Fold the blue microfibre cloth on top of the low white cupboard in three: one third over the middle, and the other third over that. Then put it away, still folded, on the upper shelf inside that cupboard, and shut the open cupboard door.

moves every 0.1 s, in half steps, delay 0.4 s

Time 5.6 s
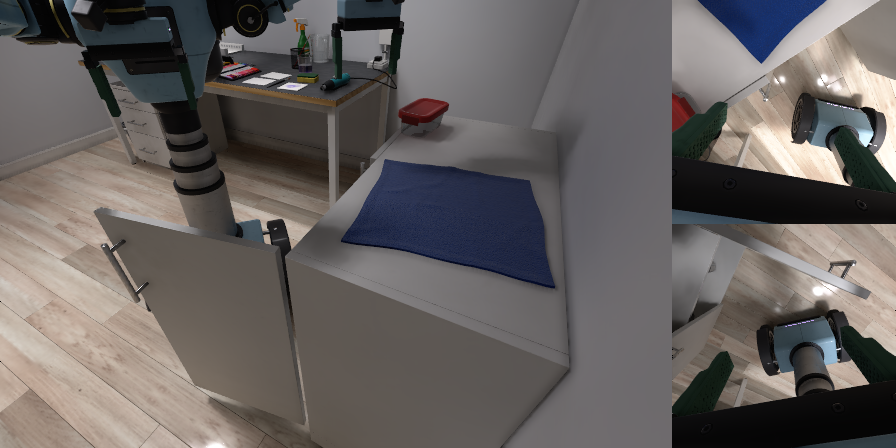C538 R423546385500600500404500471110e349502385 L516543429500600501404500471110e518487503

hold
R500504500 L500504500
R500516500e500516500 L500516500e500516500
R500534500e500534500 L500534500e500534500
R500548500e500546500 L500548500e500546500
R500554500e499550498 L500554500e502548499
R500548500e500546500 L500548500e502544499
R500542500e500542500 L500542500e500542500
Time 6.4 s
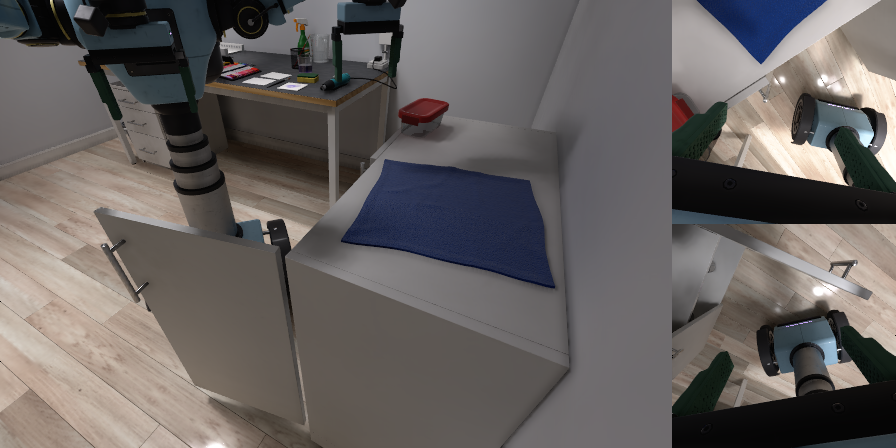C538 R423548385500600500404500471110e349503385 L516546429500600501404500471110e518488503

R500540500e500540500 L500540500e500542500
R500540500e500540500 L500540500e500540500
R500538500e500538500 L500538500e500538500
R500536500e500538500 L500534500e500538500
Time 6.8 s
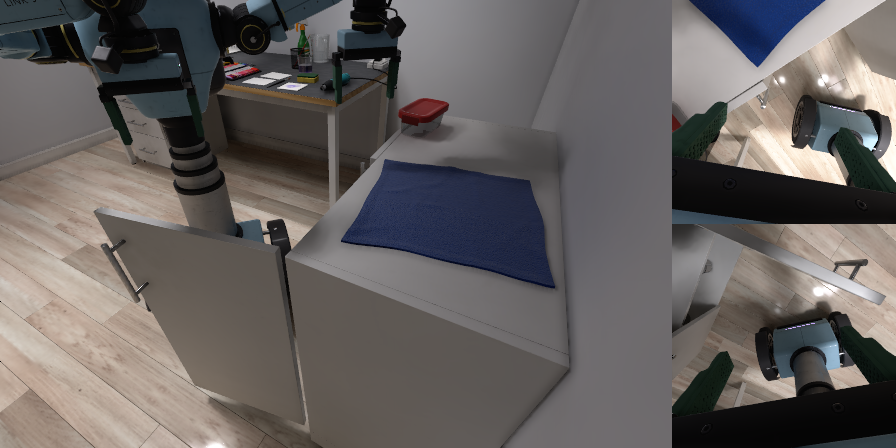C538 R423559385500600500404500471110e349513385 L516556429500600501404500471110e518498503

R500526500e501532502 L500526500e498534501
R500512500 L500514500e498520501
hold
hold
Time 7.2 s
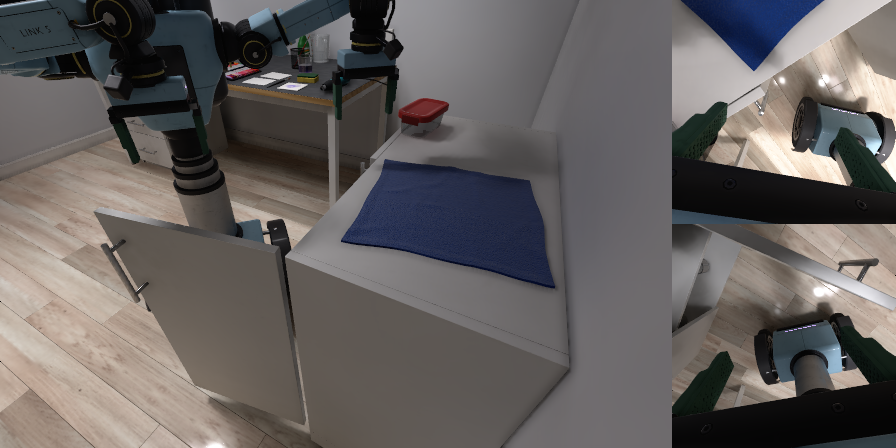C538 R423568385500600500404500471110e349522385 L516565429500600501404500471110e518507503

hold
hold
L504504498494494496492
L510506498489486490478
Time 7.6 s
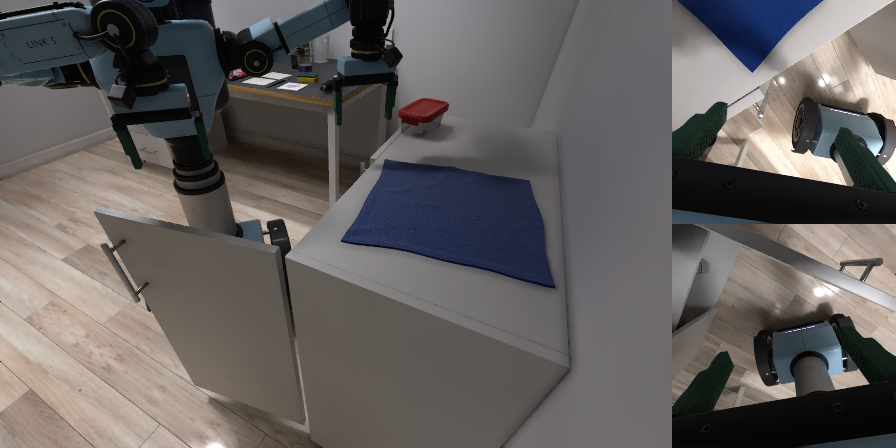C538 R423570385500600500404500471110e349526385 L516567429500600501404500471110e518511503

L514510498482478484500
L518514496478472481481
L520514495476470480500
L520514495475472478487
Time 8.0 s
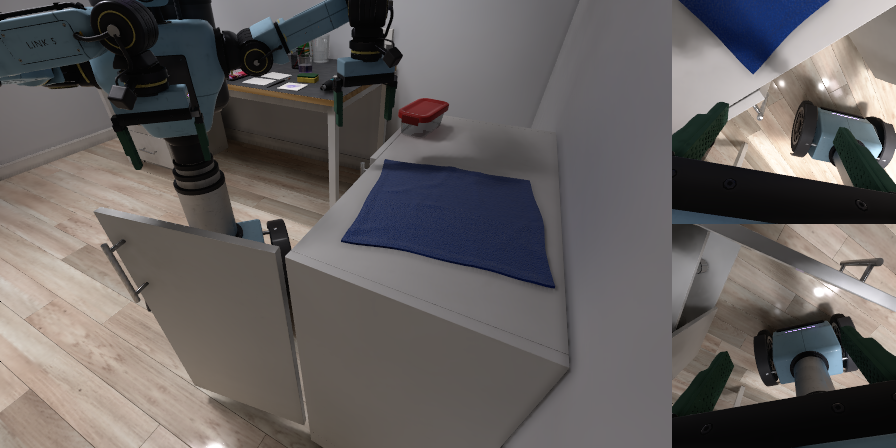C538 R423570385500600500404500471110e349526385 L516568428502600498405502468100e518512504

L518514496475472478500
L519514498475472478490
L521514497476472480500
L520514495476470480493e509628491
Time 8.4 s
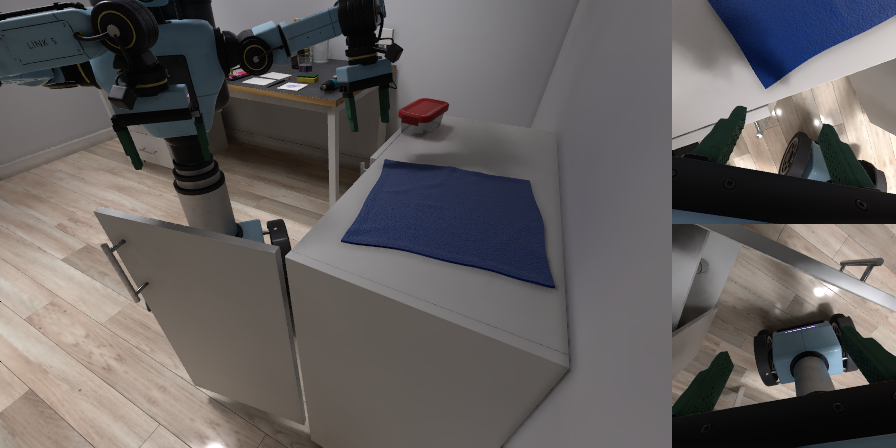C538 R423570385500600500404500471110e349526385 L520570428518597484414507449067e520519510

L519516498475470478500e500612491
L520520500475470478500
L521520502477472478500
L521520502475472478500
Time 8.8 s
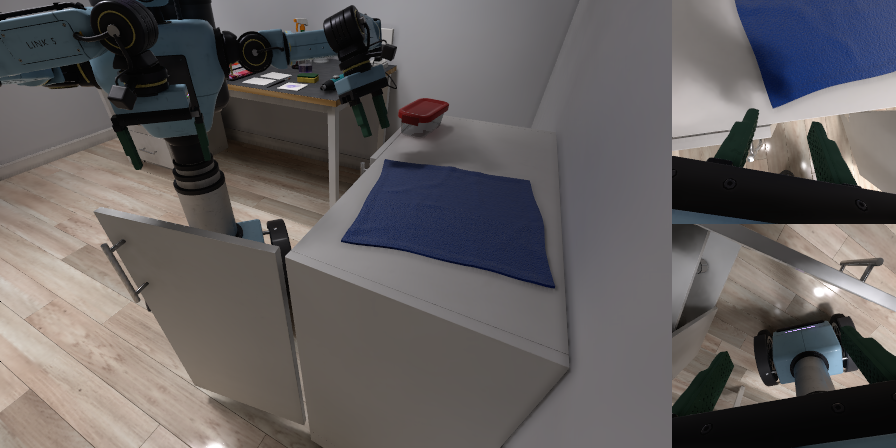C538 R423570385500600500404500471110e349526385 L524573427537588471428508431045e522536514

L521522502475470478500
L518524501476472480497
L515518500481476482500
L512514501485482487500
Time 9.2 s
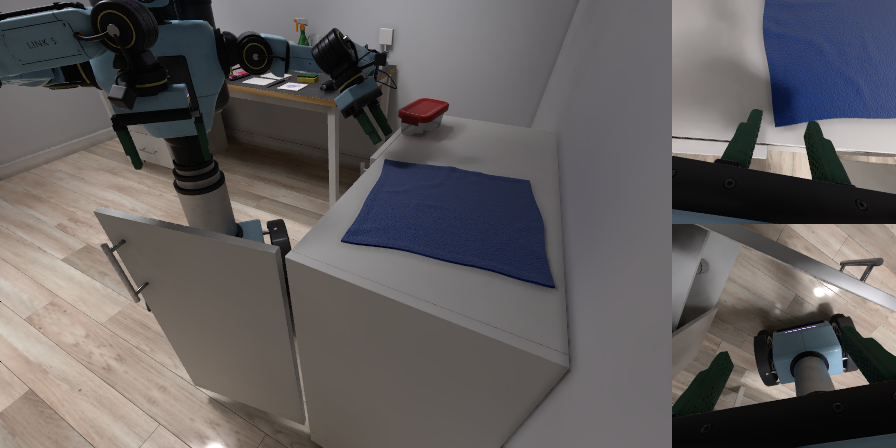C538 R423570385500600500404500471110e349526385 L528577427557575466445503416044e522554513

L507506501
L501504502497498497500
L500500500
hold
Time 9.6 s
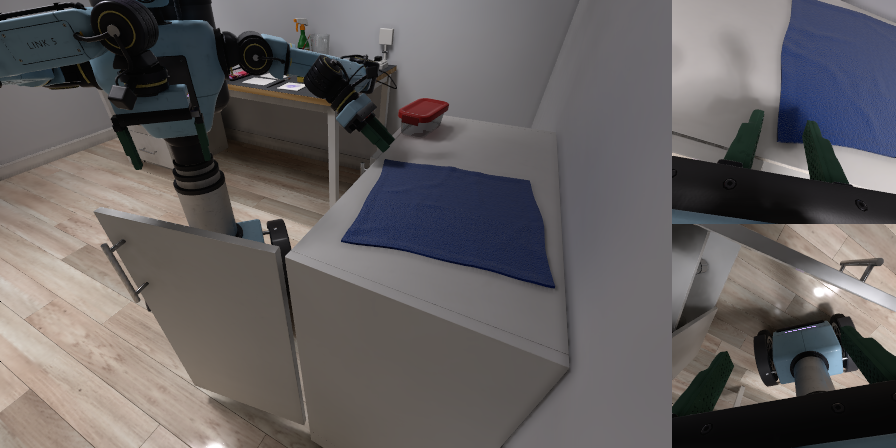C538 R423570385500600500404500471110e349526385 L532581427572561467463495407041e520560513

hold
Le489538494
L500502500e477576488
Le468592482
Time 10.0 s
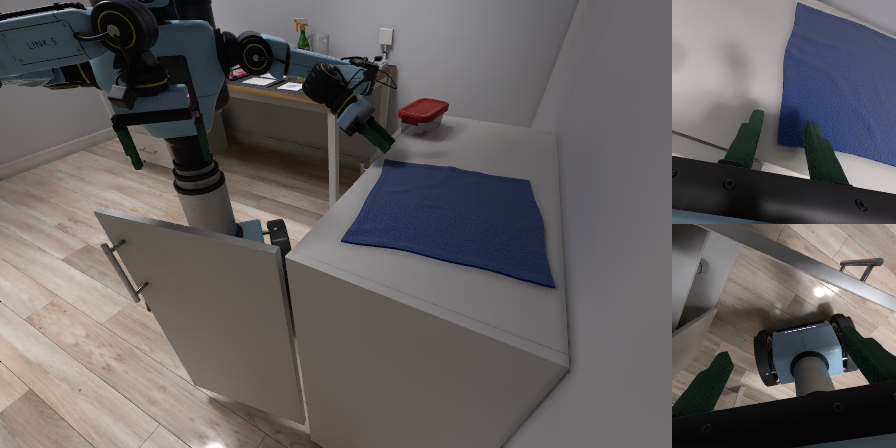C538 R423570385500600500404500471110e349526385 L532582427574558467464493407041e520561513

Le463588477
Le459584472
L500500500500500500500e456578467
Le453574464
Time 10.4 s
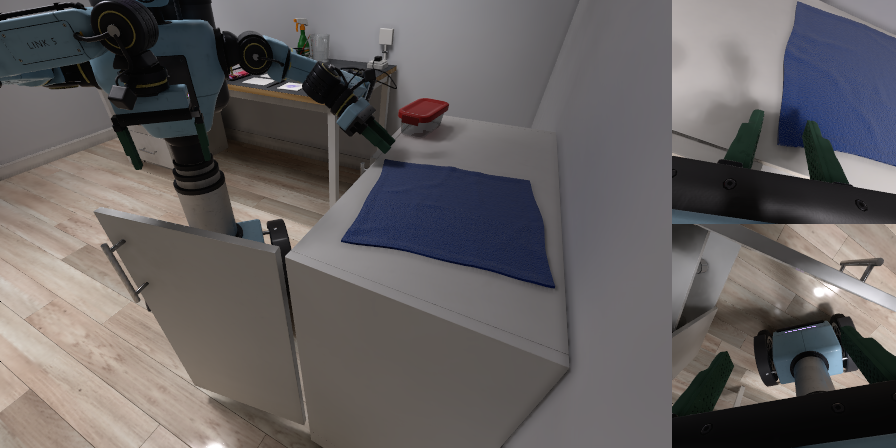C538 R423570385500600500404500471110e349526385 L532582427574558467465493407041e518569512

L499500498e449570460
Le445564457
Le442558454
L500502500e439554453
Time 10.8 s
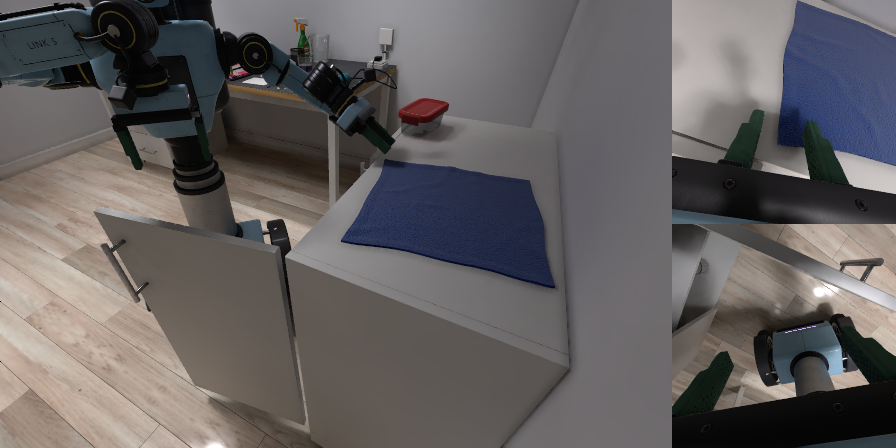C538 R423570385500600500404500471110e349526385 L533582427574559467465493407041e509588506

L500502500500500500500e437548449
L499500498e435542444
Le432536443
Le432530441
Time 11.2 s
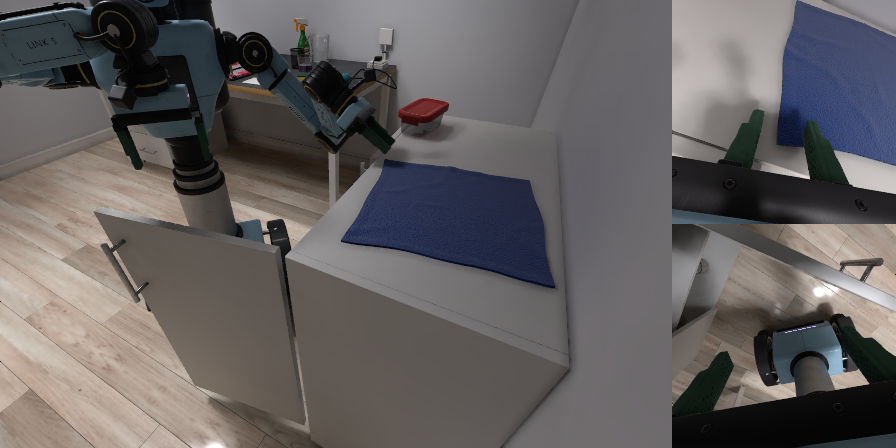C538 R423570385500600500404500471110e349526385 L532582427574559468465493407041e498602497

Le435522444
hold
Le486504489
hold
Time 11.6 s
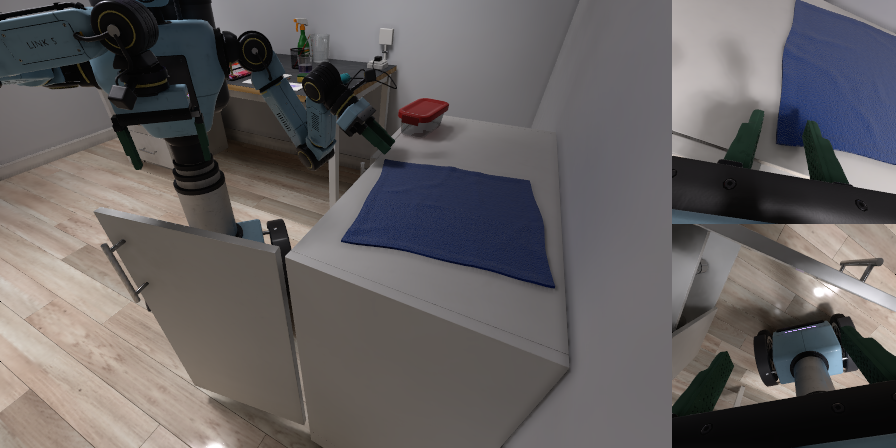C538 R423570385500600500404500471110e349526385 L533582427574559468465493407041e484611486

hold
hold
L501504497502502504500
L507514490505502511500
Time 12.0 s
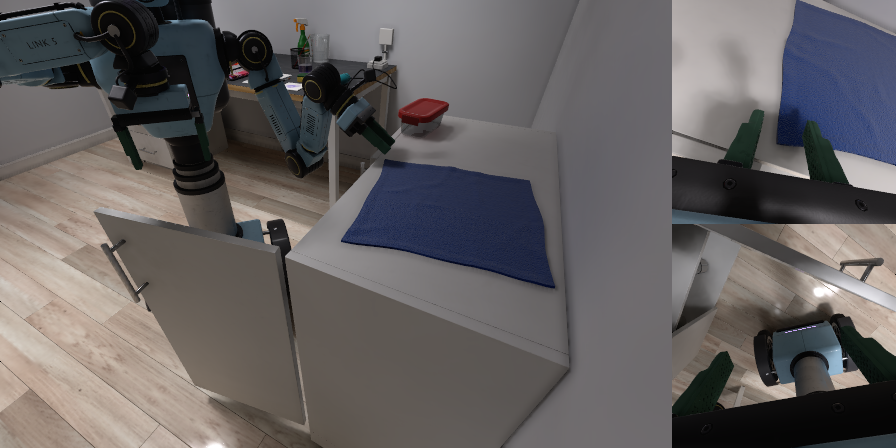C538 R423570385500600500404499471110e349526385 L533582427574559468465493407041e475614478

L510522484508500518500
L511526482510500522500
L510524484509500520500
L509520487507500516500
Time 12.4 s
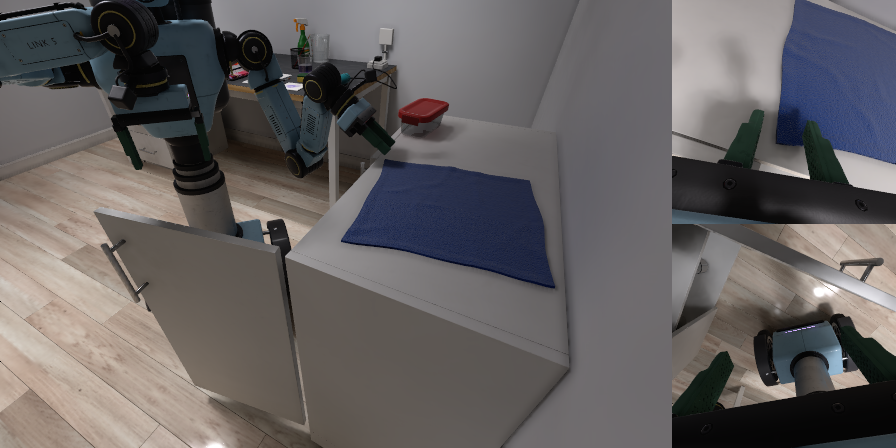C538 R423570385500600500404500471110e349526385 L533582427573560468465493407041e475614478

L507516490506500513500
L502512495
L500508500
L498508501
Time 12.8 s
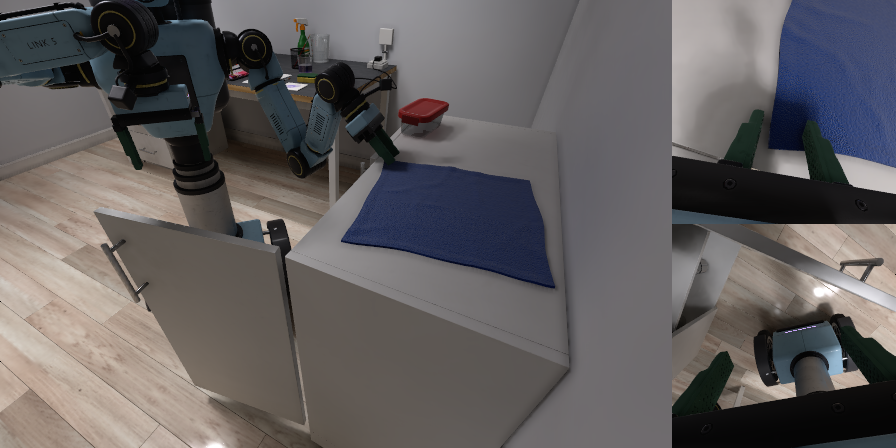C538 R423570385500600500404500471110e349526385 L535588423563572473466495406041e478611472

hold
hold
hold
hold
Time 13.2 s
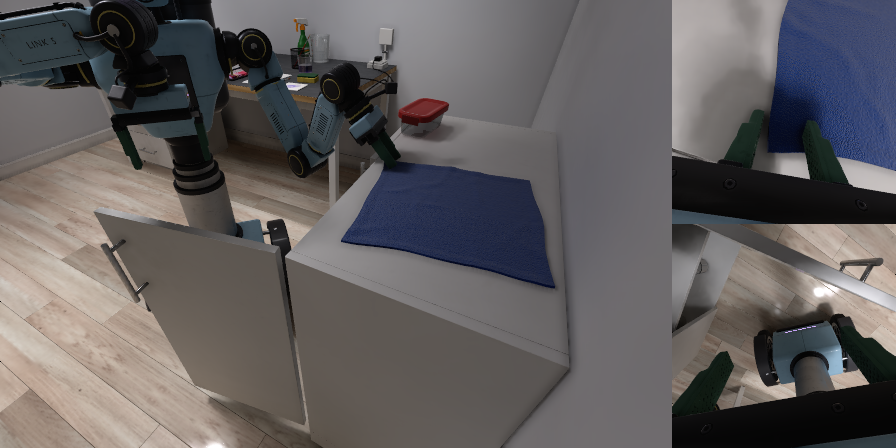C538 R423570385500600500404500471110e349526385 L536589422561575474466495406041e478609470

L498508496501500502480
L495508489
L492506482501500502490
L494508481501500502490
L494508481501500502490
L495508489501500502490
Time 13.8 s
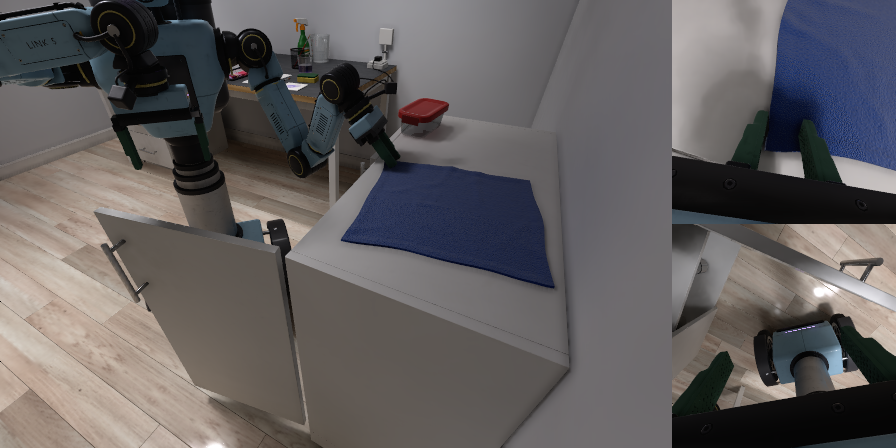C538 R423570385500600500404500471110e349526385 L536589422561575473465495406026e478610470

L498508496503500501494
L499508498503502501495
hold
hold
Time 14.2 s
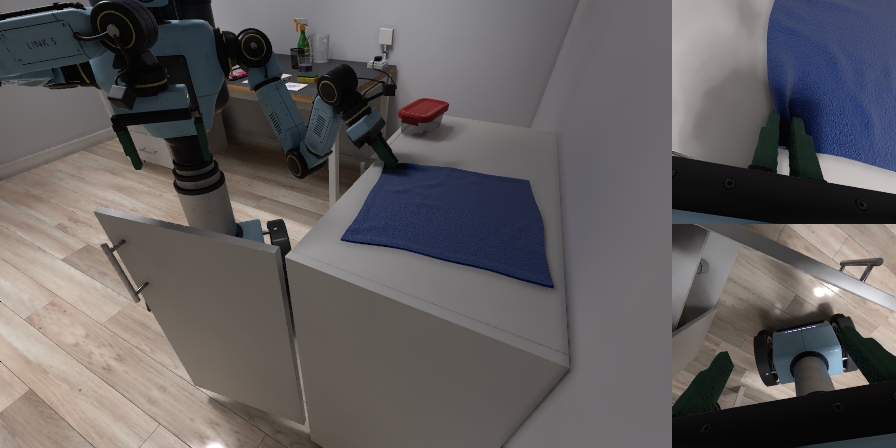C538 R423570385500600500404500471110e349526385 L534589418561575473466494406011e478609468

L500508500501500502500
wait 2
R491500491500498500487 L506506513
R478498481500494500463 L511504530
R466496469499490498500 L517502547
R459496464501488497461 L518496549e503504516
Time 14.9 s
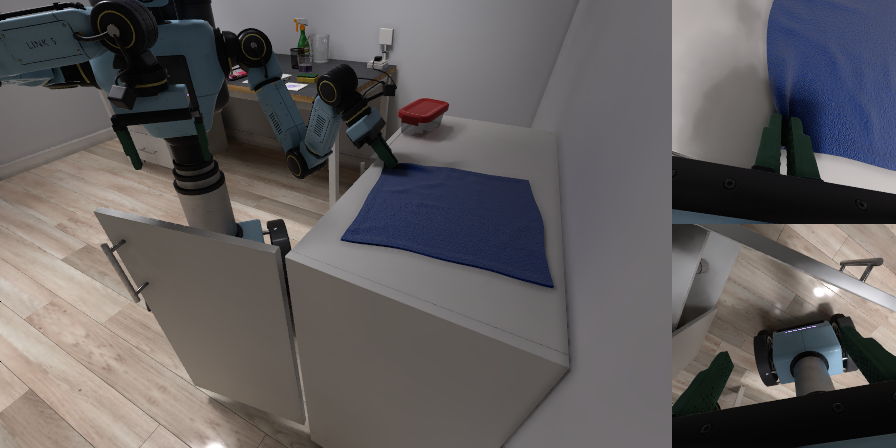C538 R423570385500600500404500471110e349526385 L534589418561575473466494406008e478609467

R454496462501488497500 L505472520502500499500e466490441
R453496460499488498466 L486452478504500498500e436468378
R452498456499486498500 L465452441504500498500e425458374
R451502454501486497471 L456466421503500497500e420456396
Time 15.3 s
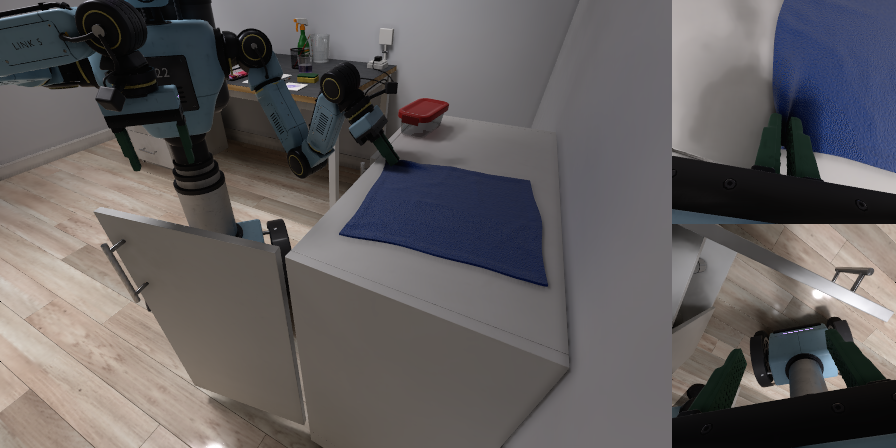C538 R419569382500600500405500468074e345527384 L536589423560575473465494406008e479609470

R447510445499482494500 L451480412505498496500e411460415
R443518433497476488488 L450488409e407458430
R449532431495472485500 L449500411504500498500e424470458
R457542434496472482500 L451512417
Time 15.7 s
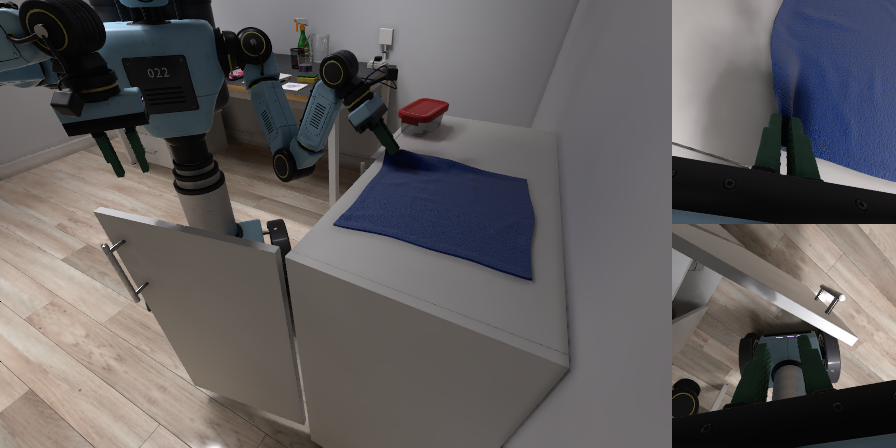C538 R408569373502600500409502458026e335528382 L534581421560575474465496406007e468604452

R466542441496476482500 L460522430502500499500
R476532456496482486500 L471524450501500497500
R487516477 L484516474
R497504493499498498500
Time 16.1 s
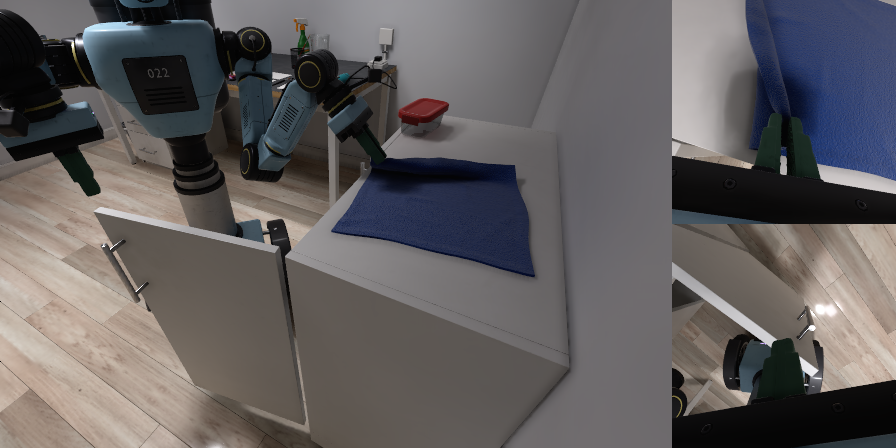C538 R397573360510599500418508444000e322532382 L523579402562575477466499406007e450596437

hold
hold
hold
hold
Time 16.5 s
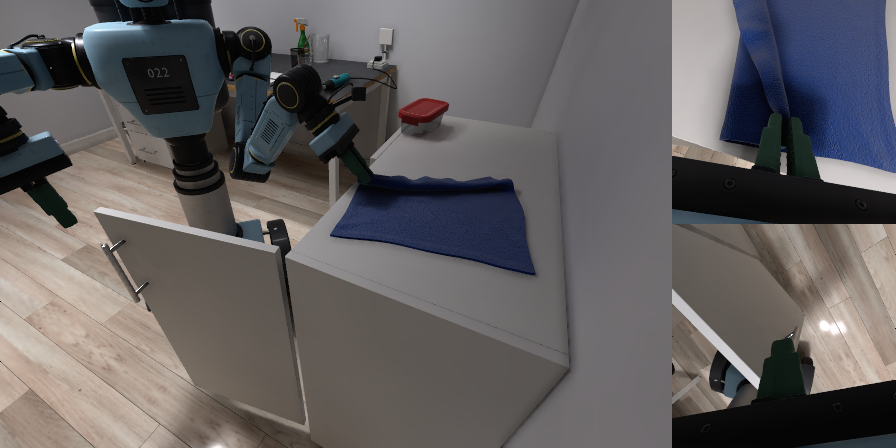C538 R391580351520598499427514433000e315539382 L517583391563575478466501406007e444596437

hold
R503500501 L503500501
hold
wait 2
L487506491500498500500
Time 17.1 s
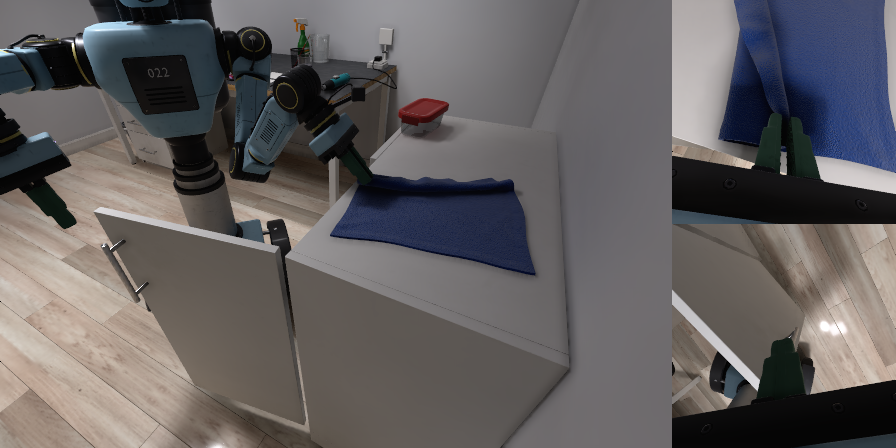C538 R391579350520598499427514433000e314539382 L517583391563575478466500406007e444596437

L473514479
L467518475500498500500
L470514478500496500534e490508507
L483508486e501508506
hold
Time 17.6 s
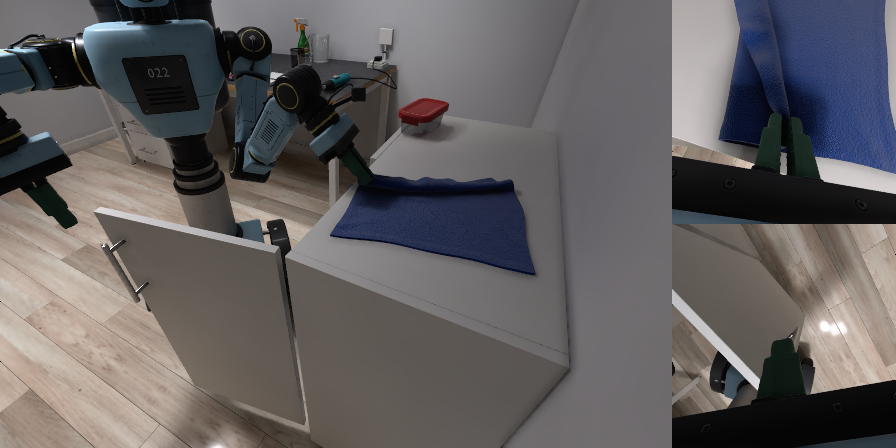C538 R392579351520598499427514433000e315539382 L516584390563575478466500406007e444596437

hold
hold
hold
L500498500
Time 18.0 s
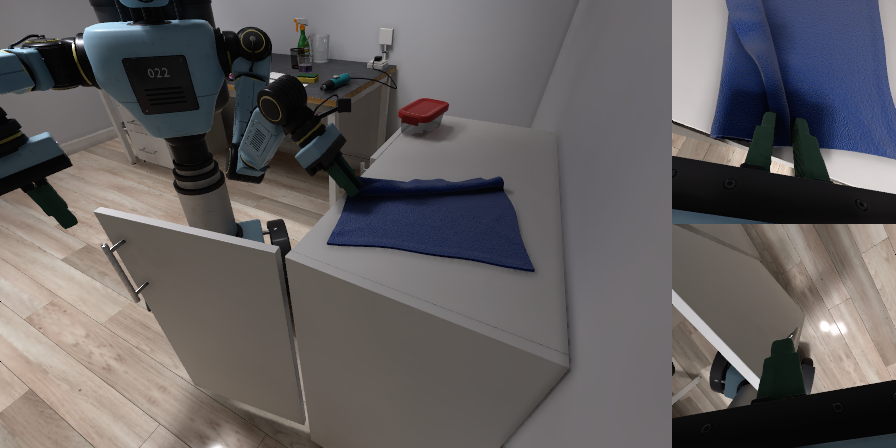C538 R392580351520598499427514433000e315539382 L510586386563574479468501405026e441597438

L490478498
L488458497
L512448503498492501500
L546454514497482503500
L576474523498476505500
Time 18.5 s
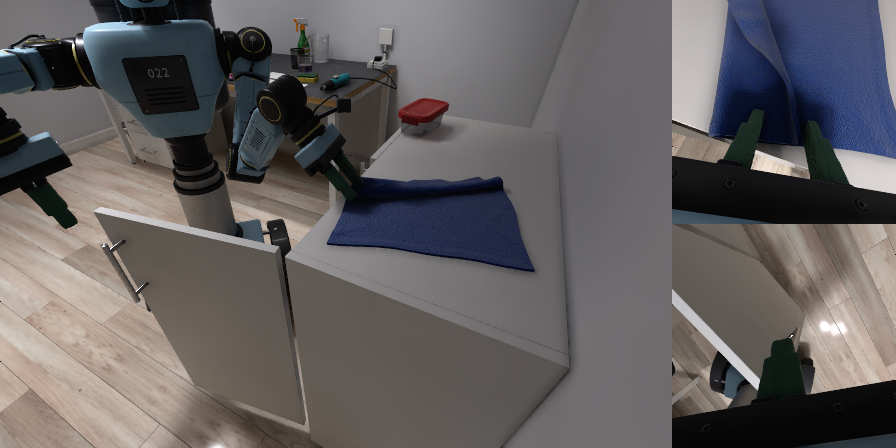C538 R392579351520598499427514433000e315539382 L510586386563575479468500405041e441597438

L593494526498474505500
L601502529497474503500
L601504529497474503500
L600504527497474503500
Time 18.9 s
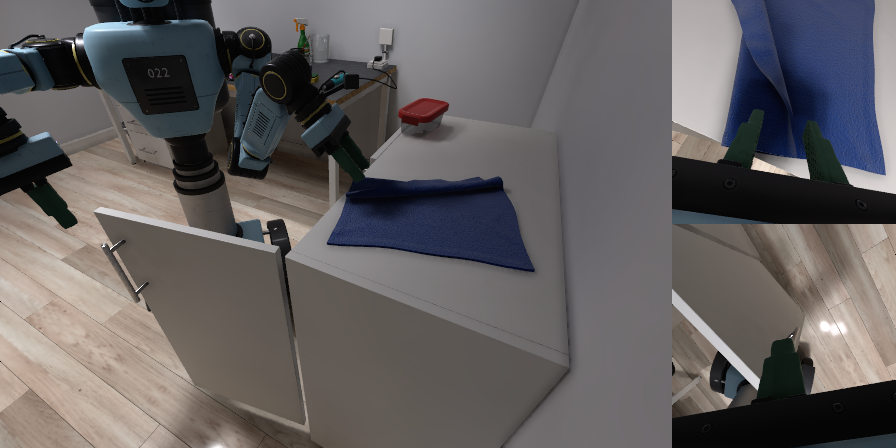C538 R392579351520598499427514433000e315539382 L515576387564575484476499403041e445591432

L600504527497474503500
L598504528498474505500
L598502528498474505500
L601502529497474503500
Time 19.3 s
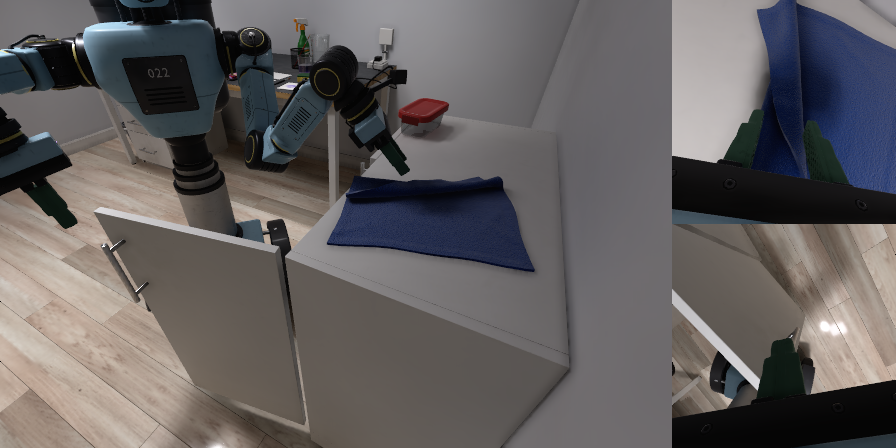C538 R392579351520598499427514433000e315539382 L537577393563577495496497400041e458585430

L596504527497476503500
L581504523499480503500
L560502517498484501500
L532500507498492501500
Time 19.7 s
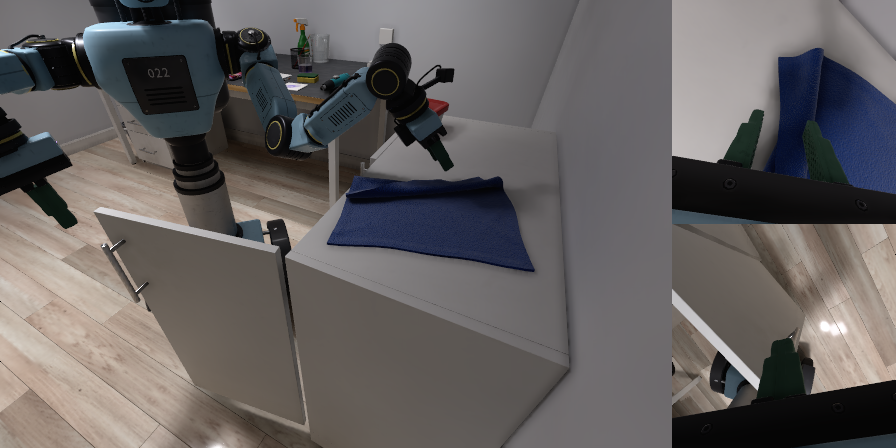C538 R392579351520598499427514433000e315539382 L559577399560580506516496401041e473576430

L510498502
hold
hold
hold
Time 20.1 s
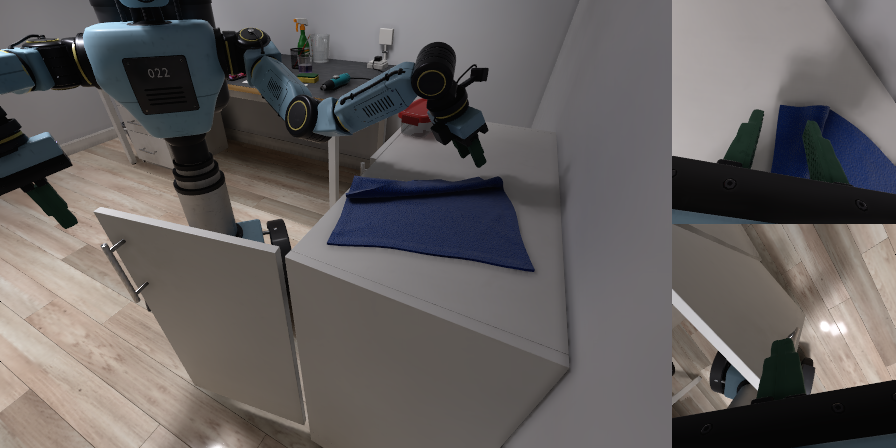C538 R392579351520598499427514433000e315539382 L574578404557581514530495405041e486566432

hold
L499500498
L498500496
hold
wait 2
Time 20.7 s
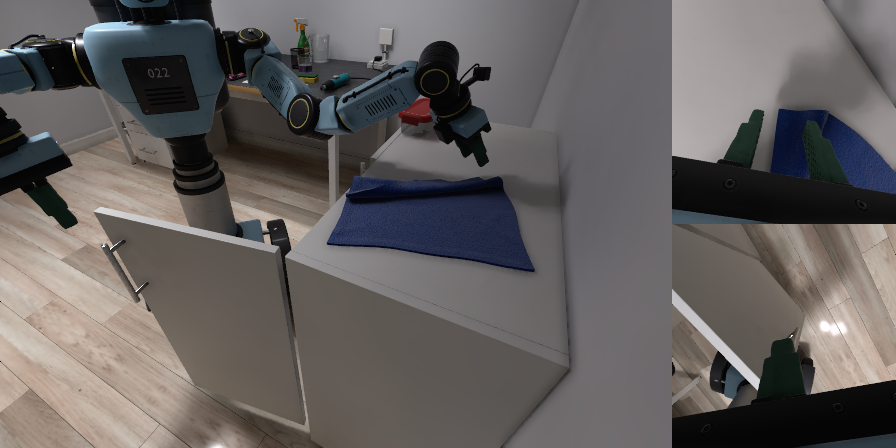C538 R392579351520598499427514433000e315539382 L574578404557581514530495405041e487565433

L504510500
L512528497
L516542497
L518544496499502498500
L516540497
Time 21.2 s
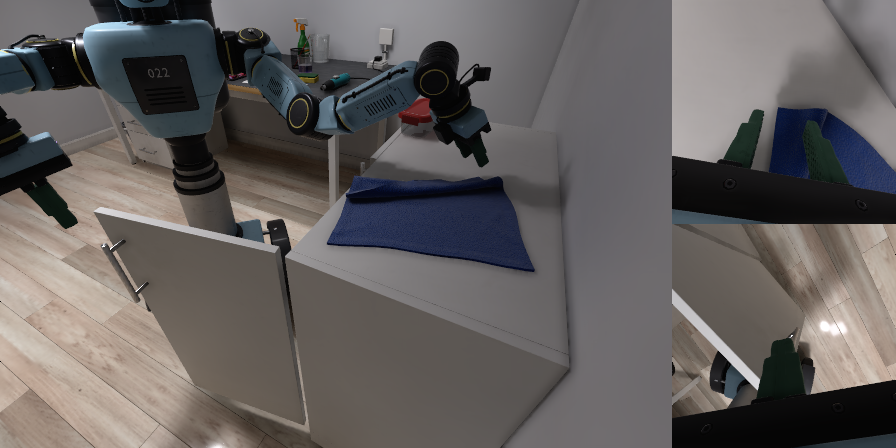C538 R392579351520598499427514433000e315539382 L574578403557581513530495405041e487565433

L513532499
L508522499
L504514498
L502514499
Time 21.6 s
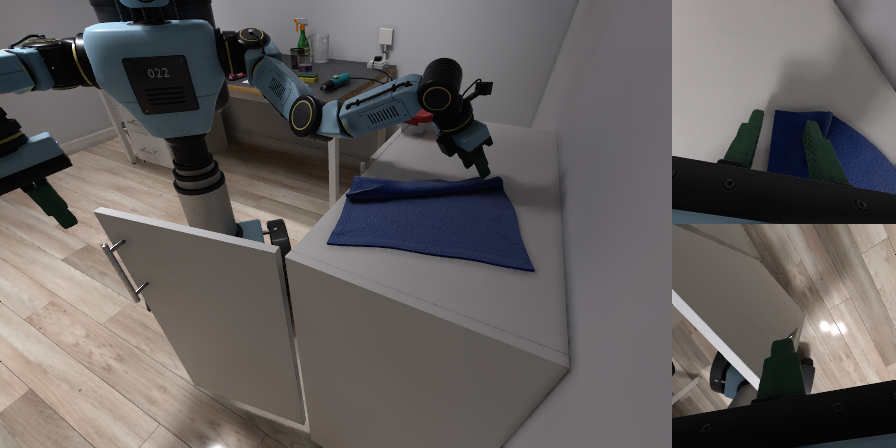C538 R392579351520598499427514433000e315539382 L577585402557581513529495405041e488567434

L502512499
L505510496501502502479
L510510489
L514510483500500500460
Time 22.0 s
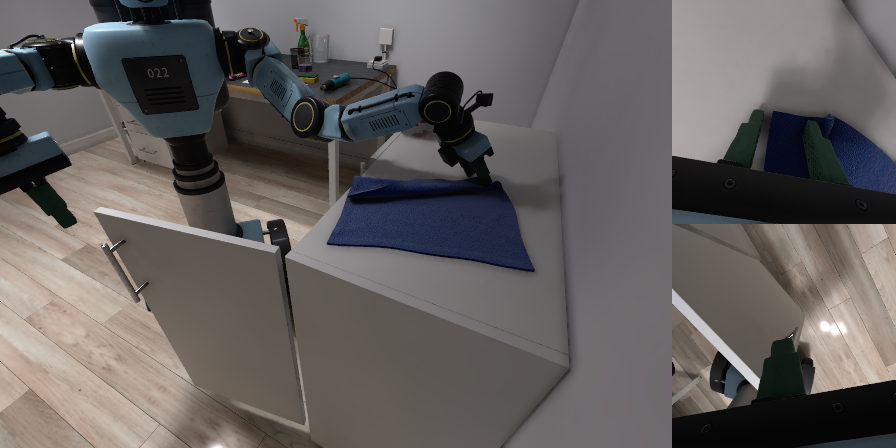C538 R391579351520598499427514433000e315539382 L579589402558580513529494405042e489568435

L514508483
L510508489
hold
L502510499501502502500
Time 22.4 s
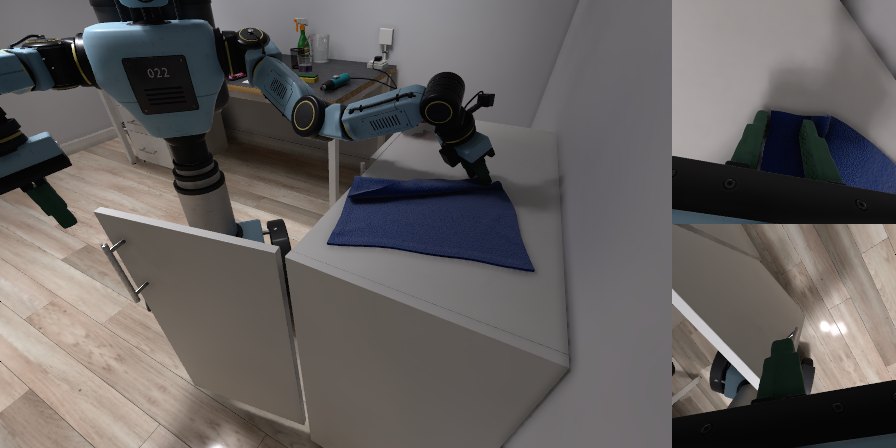C538 R391579351520598499427514433000e315539382 L580589401558580513528494404026e490566435

hold
hold
L498492495500508500500
L492482488502518499500
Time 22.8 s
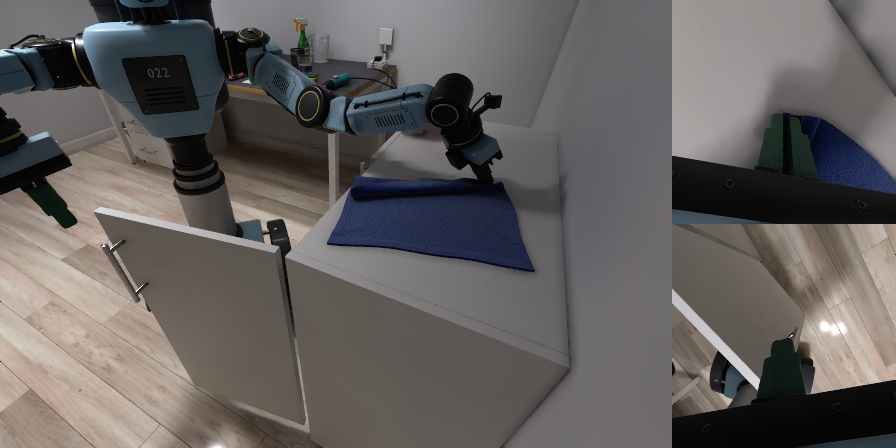C538 R392579351520598499427514433000e315539382 L582589399558580513529494404005e492562435

L488468479503526497500
L486460474502532495500
L486464465500536496500
L487474457502536495500
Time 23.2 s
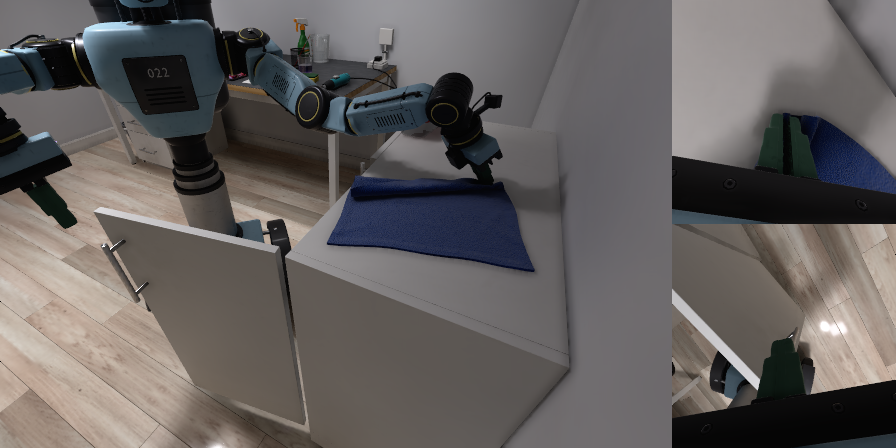C538 R392579351520598499427514433000e315539382 L582589398558580511526494404004e492563435

L487482453502536495500
L488488449500536496500
L489492448500536496500
L493496446502536495500
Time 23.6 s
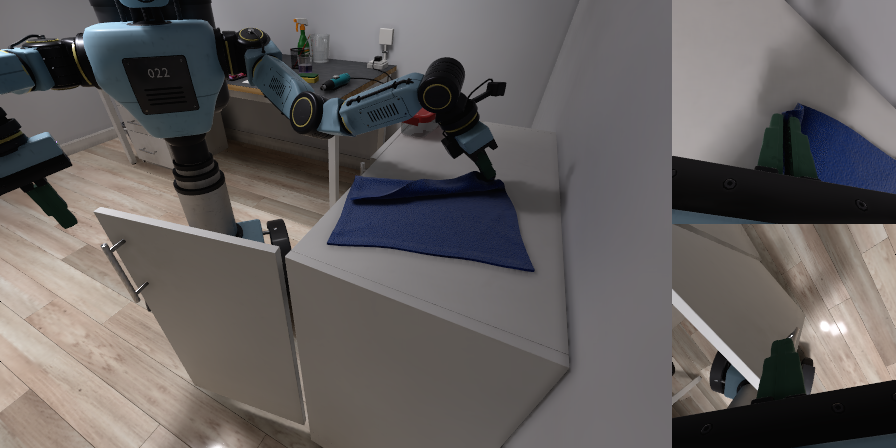C538 R392579351520598499427514433000e315539382 L579582393562579499504495400004e488565434

L501506445502536495500
L509514443500536496500
L514520450500530496500
L515522460499522498500
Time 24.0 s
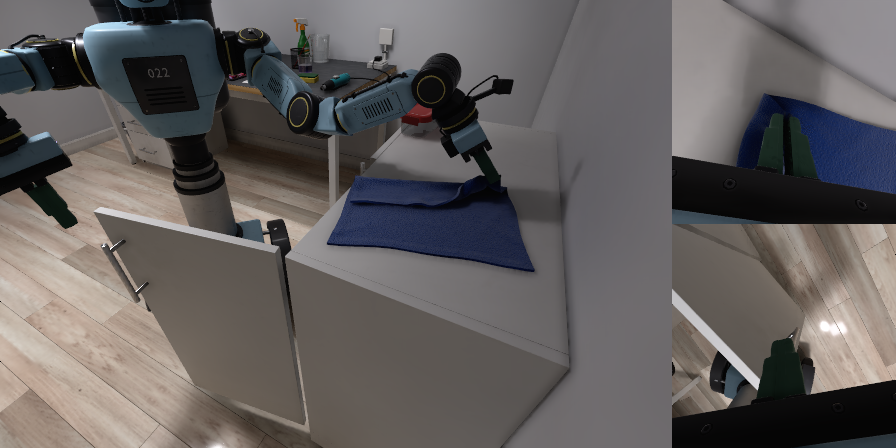C538 R392579351520598499427514433000e315539382 L576579382562577484478497403004e487564432

L509514476499512498500
hold
hold
L500502500
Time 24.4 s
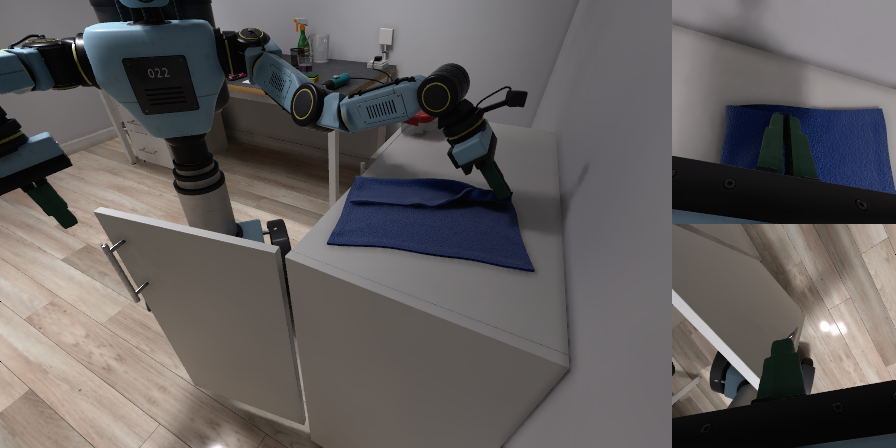C538 R392579351520598499427514433000e315539382 L578581370559575470454500411004e490559433

hold
hold
L499510494500504500500
L497522484500506500537
